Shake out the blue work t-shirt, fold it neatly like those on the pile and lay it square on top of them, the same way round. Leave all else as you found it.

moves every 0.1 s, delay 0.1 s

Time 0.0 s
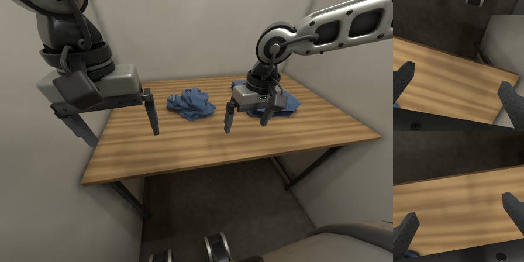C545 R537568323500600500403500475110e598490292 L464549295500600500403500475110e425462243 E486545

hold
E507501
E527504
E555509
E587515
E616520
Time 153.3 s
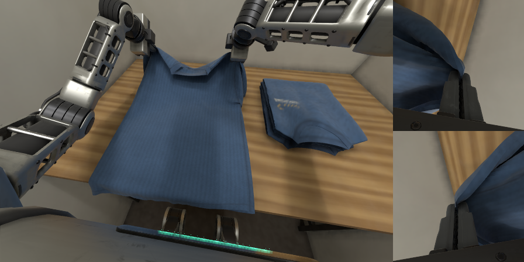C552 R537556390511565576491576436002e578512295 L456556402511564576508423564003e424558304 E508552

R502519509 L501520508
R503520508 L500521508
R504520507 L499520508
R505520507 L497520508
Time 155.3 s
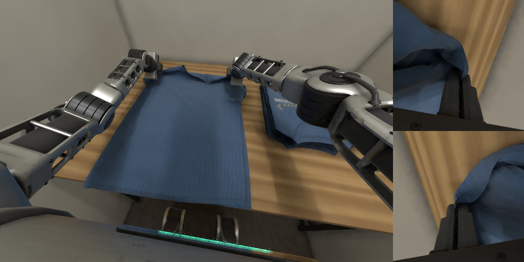C552 R547590408510565576491576436002e561537299 L452590421511564576508423564003e436556308 E508552

hold
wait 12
R500499501500500500514 L500499501500500500514
R500497502500500500525 L500496502500500500525
R499490498 L500489498
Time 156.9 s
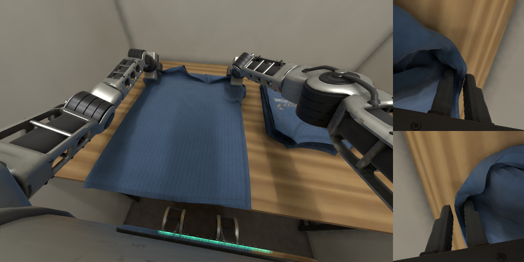C552 R547589408510565576491576436027e561537299 L452589422511564576508423564028e436555308 E508552

R500483493e521483500 L500482493
R500479489e525477499 L498479488
R498480486 L498480486
R498480484500502502500 L497481485499499499500
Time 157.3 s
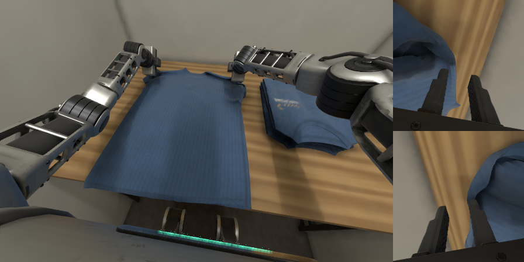C552 R546582405510564576491577436027e568531299 L451582418510564576508423564028e432557307 E508552

R499479482500504504507 L497480484499497497507
R500480482499506506500 L495480484498494494500
R501481483499507509507 L492481484497492491505
R502482484499508510500 L490482485496492490500
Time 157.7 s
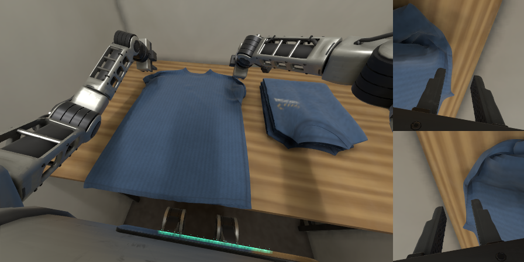C552 R546572396511566575480575437040e579522296 L449572410510565575497425566040e425560303 E508552

R504484483499509510505 L488483485496492491505
R505484482499509510500 L487484486496492491500
R506486482499509509505 L486484487497492491505
R506486483499508509500e515489492 L485484487497492492500
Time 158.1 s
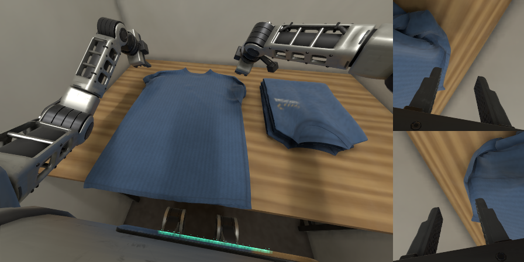C552 R548565389511568573461570440050e587518293 L444565404510568573479430568050e421560302 E508552

R506487483499508509504 L483486487497492492504
R507487483499508509500 L482488487496492492500
R508489484499507508500 L483490488496492492500
R507492489499505506500 L486492491498494494500
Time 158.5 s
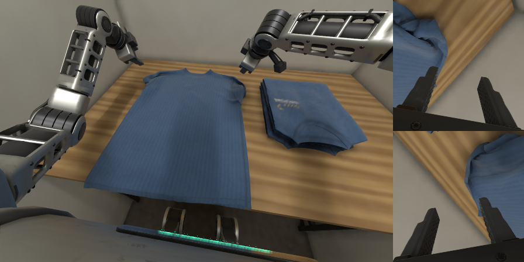C552 R551560382510570571446563445054e593515289 L436560399510570571463437568054e417560300 E508552

R505495493500503504500 L491496494499497497500
L496498498499499499500
R501499499500501500504 L499499499500499499505
L500500500500500500500
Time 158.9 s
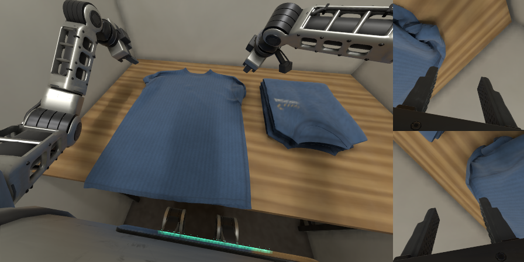C552 R553559380510570570442561447058e595514288 L434559397510570570459439567059e416560300 E508552

R500500500500500500497 L499500500500500500497
hold
L500500500
hold
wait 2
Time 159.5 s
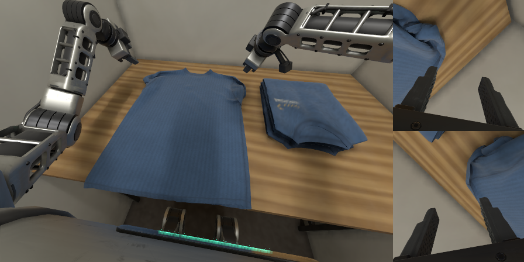C552 R553559380510570570442561447055e595514288 L434559397510570570459439567056e416560300 E508552

hold
hold
L500501500
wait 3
R500502500499503502504 L500502501499497498500
R501505500499506505500 L499505501498494495505
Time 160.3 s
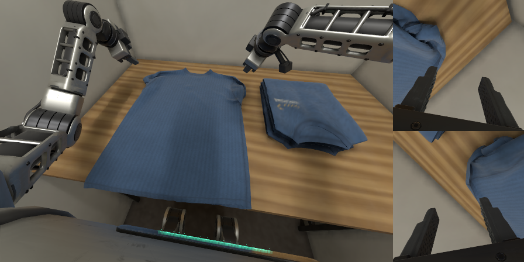C552 R553559380510570570442561447055e595514288 L434559397510571570458439567056e416560300 E508552

R501508499499510509500 L498507502497491492500
R503509498499512511500 L497509502496488490500
R503510498499513511500 L497510502495486489500
R503510499499514512500 L497510501495486489500
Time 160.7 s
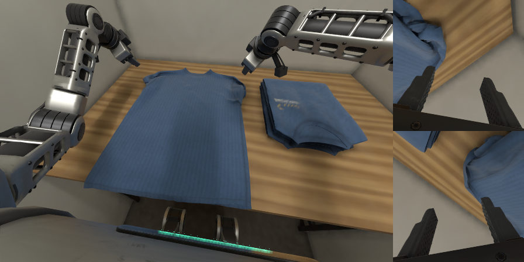C552 R553562379510573568429553454059e595516288 L433562398509572569444447563061e418561300 E508552

R501510499499514512500 L497509502496486489500
R501510499499514512506e498505502 L497509502496486489500
R502509499499514512500e499503501 L497510502496486489500
R502510498499514512500 L497510502496486489505
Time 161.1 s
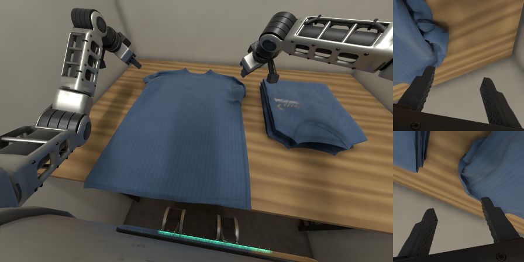C552 R554567379511576564411536472065e595520289 L431567399507576565422464551061e421562301 E508552

R502510498499513511500 L497510502495487489500
R502510498499513511500 L497509503495487490500
R502510498499514512500 L497510502496486489500
R501510498499514512500 L498511502496486489500
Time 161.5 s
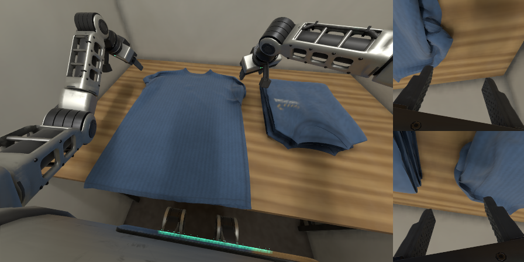C552 R555570378511579561403522488065e595522289 L430570399507579561410478538066e424561302 E508552

R501509499499514512500 L497511502496486489500
R501509499499513511500 L499509502496487490500
R501507499499510509500 L499506501497490492500
R501505500499506505500 L499503501498494495500
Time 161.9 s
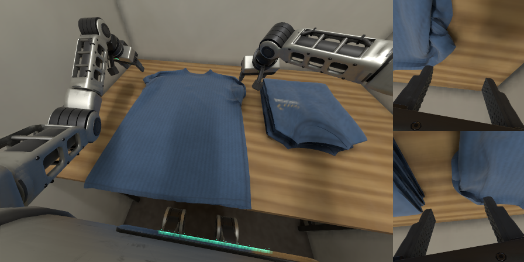C552 R555575377509581557401503510065e595526289 L429575400508581558402497518066e427561303 E508552

R501502500500503502500 L499501500499497498500
L500501500
hold
hold
